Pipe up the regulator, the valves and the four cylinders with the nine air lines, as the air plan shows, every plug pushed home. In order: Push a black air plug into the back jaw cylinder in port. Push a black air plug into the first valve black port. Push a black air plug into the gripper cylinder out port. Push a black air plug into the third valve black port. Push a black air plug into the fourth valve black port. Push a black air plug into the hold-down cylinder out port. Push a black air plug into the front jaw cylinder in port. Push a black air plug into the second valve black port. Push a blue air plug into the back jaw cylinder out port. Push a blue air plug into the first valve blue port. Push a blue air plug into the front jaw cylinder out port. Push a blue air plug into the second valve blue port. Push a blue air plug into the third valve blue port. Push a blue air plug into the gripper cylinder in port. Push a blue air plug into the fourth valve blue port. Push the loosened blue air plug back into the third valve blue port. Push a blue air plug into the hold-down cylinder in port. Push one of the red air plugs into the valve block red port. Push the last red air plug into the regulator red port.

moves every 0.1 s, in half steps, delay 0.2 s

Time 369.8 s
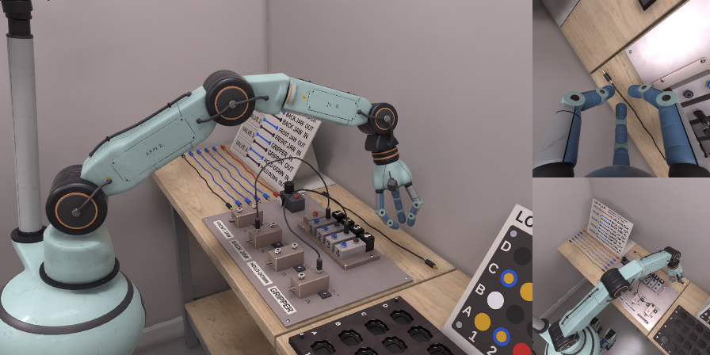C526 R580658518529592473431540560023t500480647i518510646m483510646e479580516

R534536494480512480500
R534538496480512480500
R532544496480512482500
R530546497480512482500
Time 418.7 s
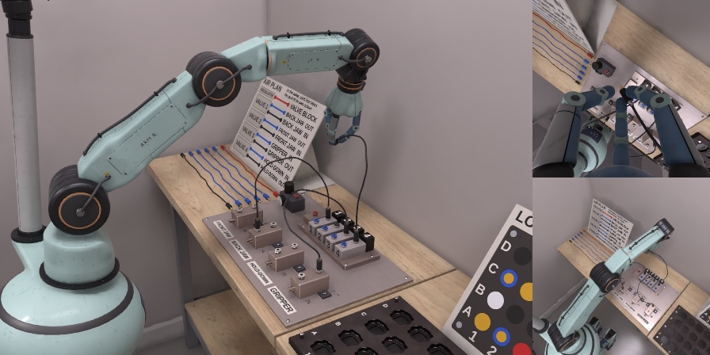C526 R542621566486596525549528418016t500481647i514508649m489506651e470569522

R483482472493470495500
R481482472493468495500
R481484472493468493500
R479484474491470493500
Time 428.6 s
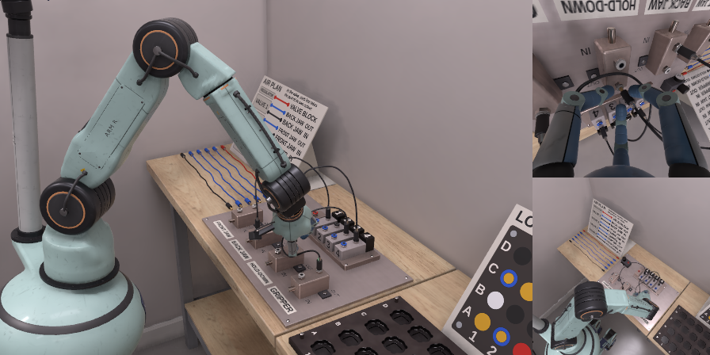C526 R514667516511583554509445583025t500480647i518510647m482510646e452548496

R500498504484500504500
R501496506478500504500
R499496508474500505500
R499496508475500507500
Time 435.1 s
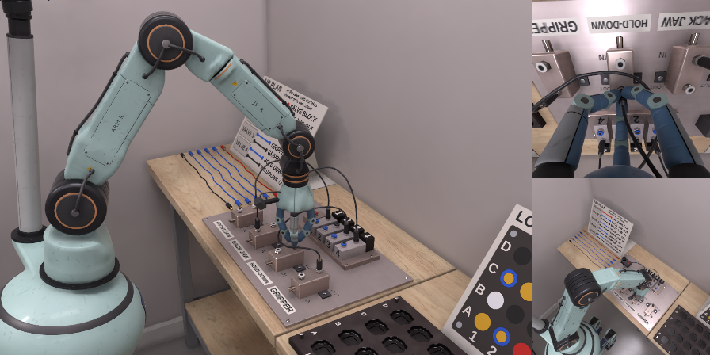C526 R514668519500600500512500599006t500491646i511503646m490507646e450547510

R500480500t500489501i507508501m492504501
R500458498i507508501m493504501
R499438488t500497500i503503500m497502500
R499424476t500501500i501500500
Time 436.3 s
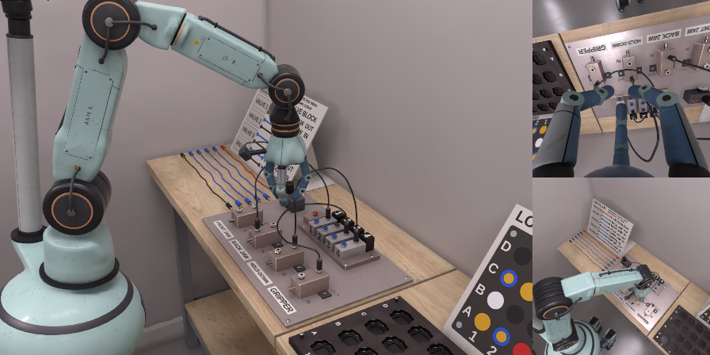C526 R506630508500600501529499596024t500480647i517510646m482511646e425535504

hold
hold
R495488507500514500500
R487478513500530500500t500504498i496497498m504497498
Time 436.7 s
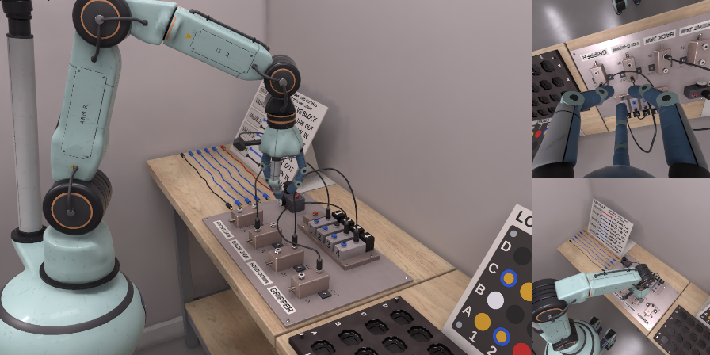C526 R505628508499600501532500595024t500480647i517510646m482511646e424535504

R479478525500538500500t500501500i501500500m500499500
R472484533500538500500t500503499i497498499m504497499
R468486542500536500500t500505498i493496497m507496497
R465484550500536500500t500508497i490494495m510495495
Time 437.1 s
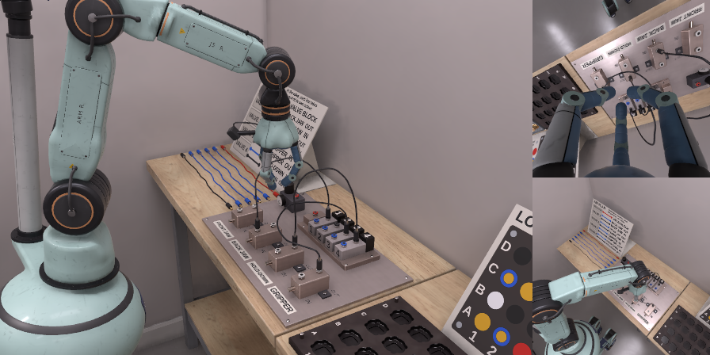C526 R500624513500600500557500582019t500482646i516509645m485509646e419534504

R462488555500536500500t500498501i502501501m498502501
R460492557500536500500
R460494557502538502500i507504504m493504504
R460496557502538502500
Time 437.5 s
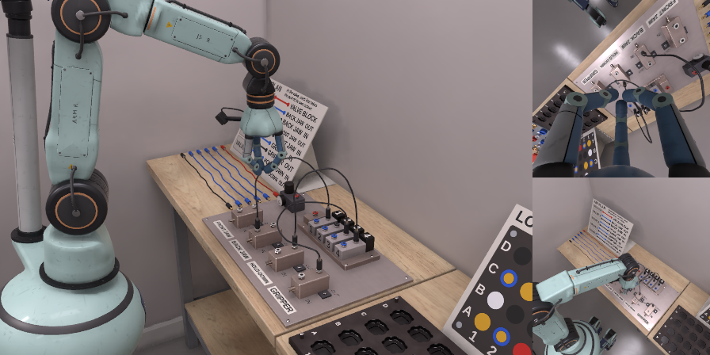C526 R492621525501600500577500564017t500482646i514508645m486508645e413533504

R464498554500536504500
R466500554501536506500
R468506554501538508500
R470508556501538508500
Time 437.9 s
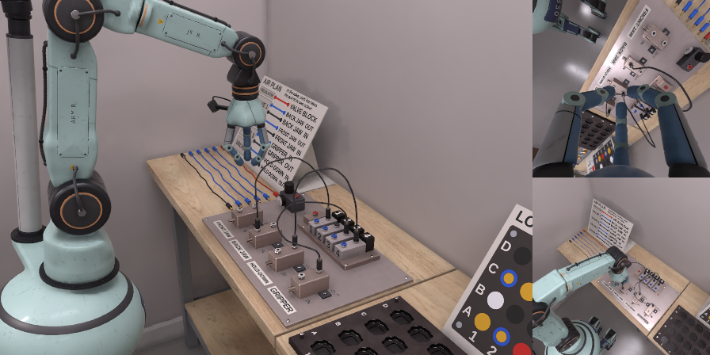C526 R485621536498600500590502544021t500481646i516509646m484509647e410532503

R474510555501536508500
R476512559501536508500
R477514561501536508500
R477516561499536508500
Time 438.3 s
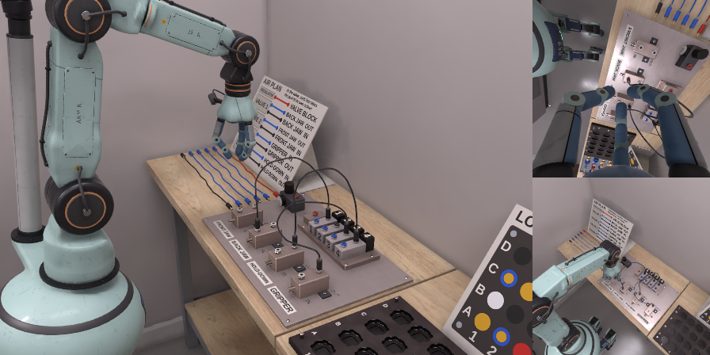C526 R479623548493600501598507517021t500481646i516509646m484509647e413533505

R475518563501536508500
R477518563501536508500
R477520563501536508500
R475522565501534508500
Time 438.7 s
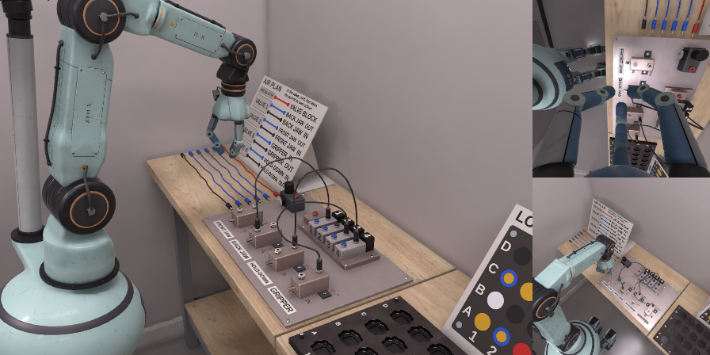C526 R473627563487599502598513486021t500481646i516509646m484509647e418534509

R471520568503534508500
R470518570505534508500
R470520572507530509500
R472522576509528511500
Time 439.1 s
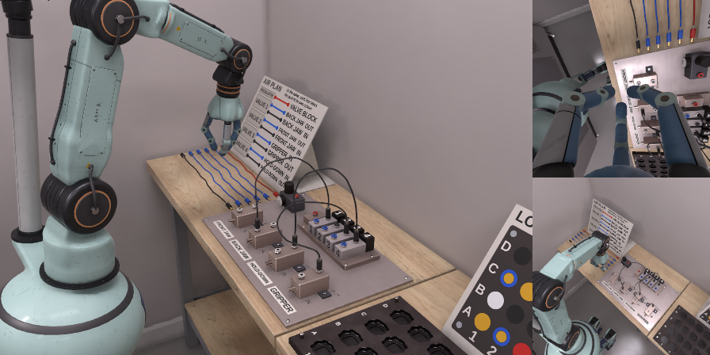C526 R467631576483598507592518465021t500481646i516509646m484509647e422536515

R473524578509528511500
R473524580509526509500
R473524580509524509500
R473524578509526509500
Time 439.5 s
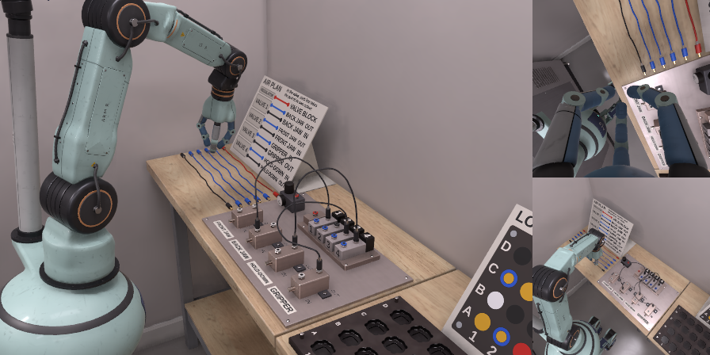C526 R461636594478596516581527448021t500481646i516509646m484509647e426539522

R473526578509526509500
R473524580509524509500
R473524580511524509500
R473526578511526507500
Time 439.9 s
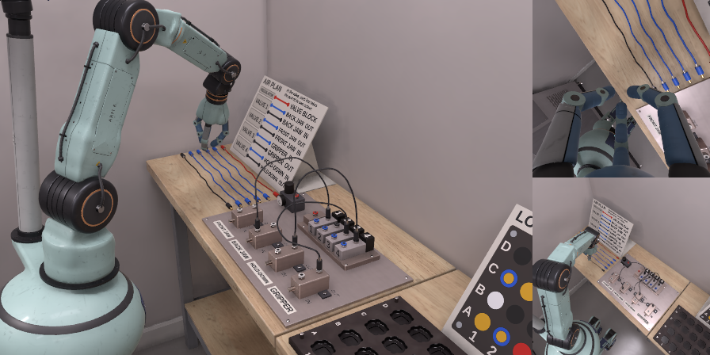C526 R454641611476594525568535436021t500481646i516509646m484509647e428543530

R474526573509526507500
R474528573509524509500
R475526577509522509500
R473524580509520507500
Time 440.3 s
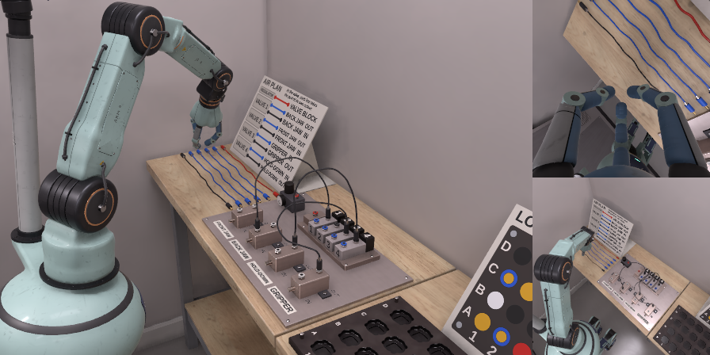C526 R448647627475590535553543427021t500481646i516509646m484509647e429548538

R472524576509514505500
R472524574508508503500
R472524576508504501500
R471526580508504503500
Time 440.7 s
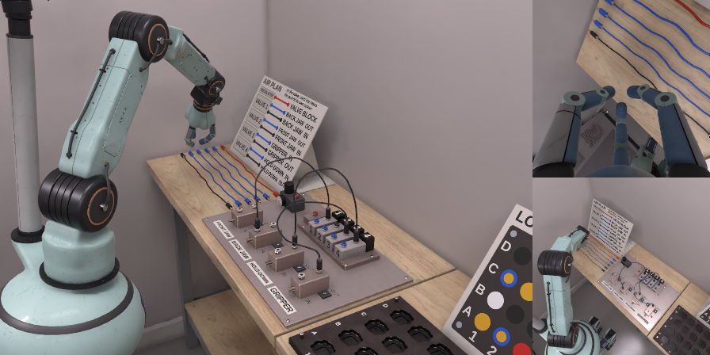C526 R441653646476587542542549424021t500481646i516509646m484509647e430554548

R473526580508504503500
R475526577508504501500
R472528576506504501500
R470534576506504503500
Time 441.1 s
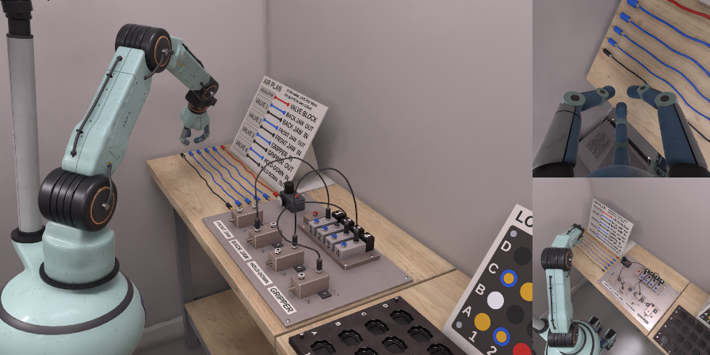C526 R436658661475585547539553425021t500481646i516509646m484509647e429563559

R470540574508504503500
R472544570508504503500
R473550563506504501500
R476556557506502501500
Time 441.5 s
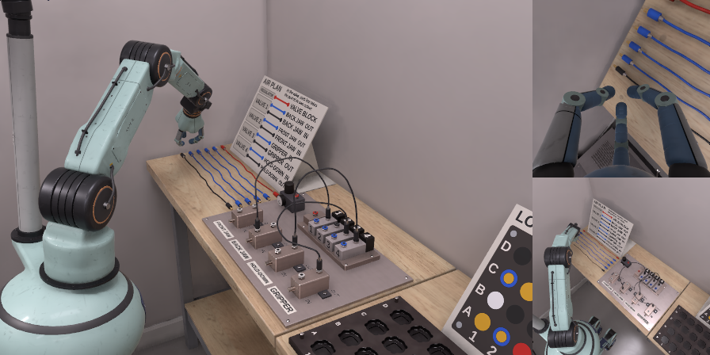C526 R429666677474582551535557426021t500481646i516509646m484509647e427576570

R481548542
R489536527
R497518512
hold
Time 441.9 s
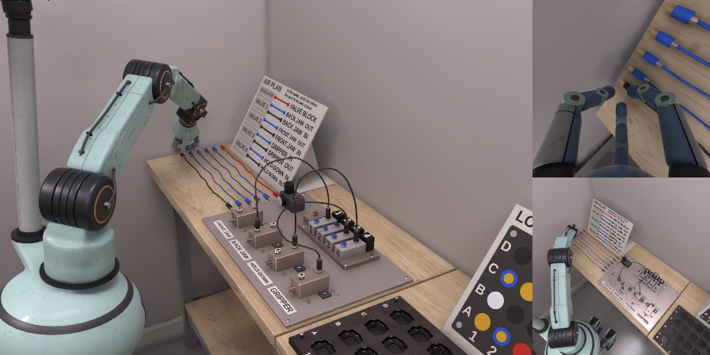C526 R424677687474581553534559427021t500481646i516509646m484509647e425588577

hold
hold
hold
hold
hold
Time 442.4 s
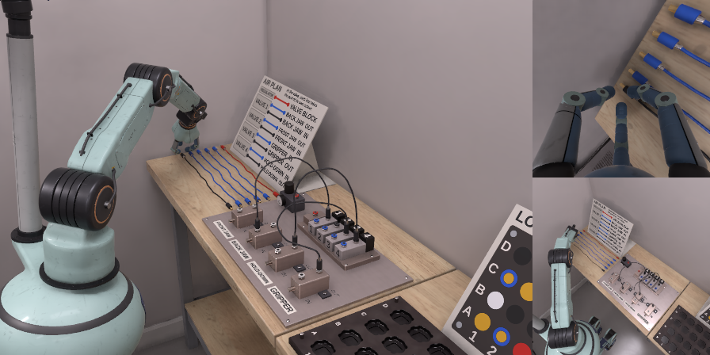C526 R425677687474581553534559427021t500481646i516509646m484509647e425588578

R500504500498500498500
R500506502
R498510504496498498500
R499512506496498496500
R496514504
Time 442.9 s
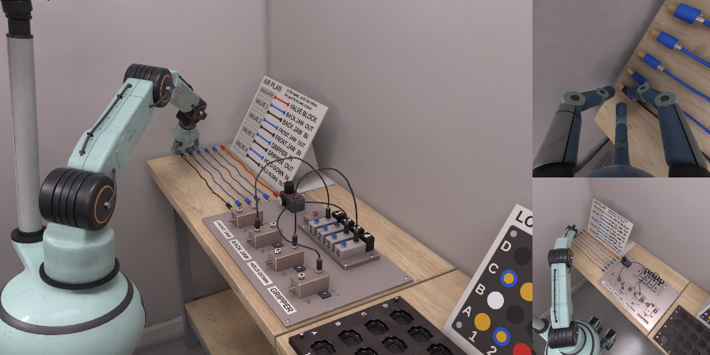C526 R425679688475582551536557426021t500481646i516509646m484509647e424590578

R494512501
R494510497502500502500
R493506495506500503500
R493504495513498507500
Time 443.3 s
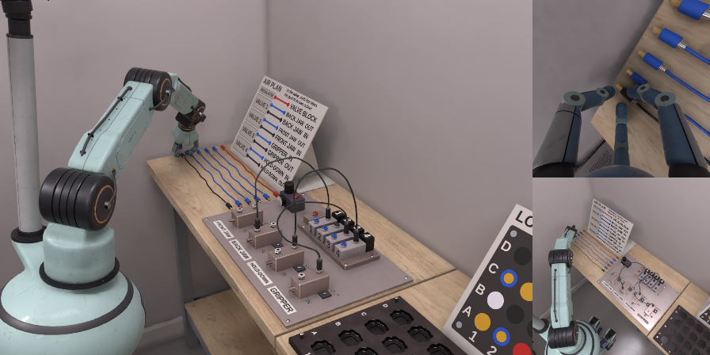C526 R423681688475582551536557426021t500481646i516509646m484509647e424592579

R495502494515498508500
R495502492517500508500
R495502492517500508500
R495504492517500508500
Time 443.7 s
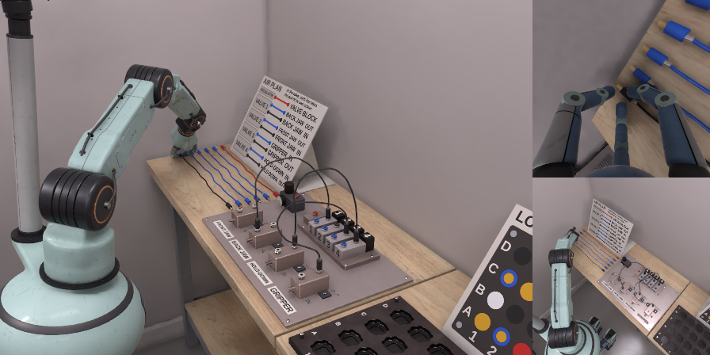C526 R422682686470574560533567434021t500481646i516509646m484509647e425589577

R497504494515500508500
R498504496513500507500
R498502498509500505500
hold
